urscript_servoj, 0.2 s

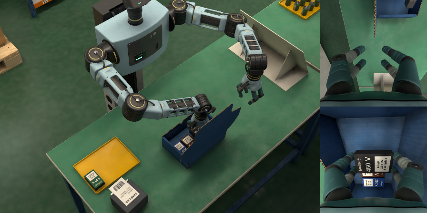R joints 79 8 -101 76 82 -75 70, 471 22 863, 1 0 -100, 100 1 1, 77, tips 18 -46 131, 19 47 131, -19 47 131, -19 -46 131. L joints 87 36 -73 75 -97 103 -142, 564 217 1062, 0 0 -100, -100 0 0, 36, tips 19 26 131, 19 -26 131, -19 -26 131, -19 26 131. Torso joints 734. Base. Camera 1189 -815 2500, -47 39 -80, 65 76 -1
servoj([1.3815, 0.1332, -1.7622, 1.3183, 1.4308, -1.3123, 1.2161]) # right
rq_move(79) # right
set_thumb([0.018, -0.046, 0.131]) # right
set_index([0.019, 0.047, 0.131]) # right
set_middle([-0.019, 0.047, 0.131]) # right
set_ring([-0.019, -0.046, 0.131]) # right
servoj([1.5115, 0.6269, -1.2757, 1.3025, -1.6877, 1.8043, -2.4839]) # left
rq_move(172) # left
set_thumb([0.019, 0.026, 0.131]) # left
set_index([0.019, -0.026, 0.131]) # left
set_middle([-0.019, -0.026, 0.131]) # left
set_ring([-0.019, 0.026, 0.131]) # left
set_torso([0.734])
set_base([0.000, 0.000, 0.0000])

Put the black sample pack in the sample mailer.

servoj([1.3683, 0.1301, -1.7697, 1.3092, 1.4215, -1.3000, 1.2143]) # right
rq_move(113) # right
set_thumb([0.019, -0.026, 0.130]) # right
set_index([0.019, 0.016, 0.128]) # right
set_middle([-0.019, 0.016, 0.128]) # right
set_ring([-0.019, -0.016, 0.128]) # right
rq_move(173) # left
set_thumb([0.019, 0.027, 0.131]) # left
set_middle([-0.019, -0.026, 0.132]) # left
